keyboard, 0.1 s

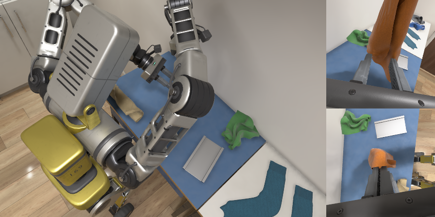R 154 568 529, 32 93 -20, -54 0 -84, 2. L 117 715 560, 83 40 -39, -42 0 -91, 34. Base. Camera 1789, 9 85 52, 99 -11 0

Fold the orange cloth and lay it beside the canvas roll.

R> x2 L> r1 s2 q4
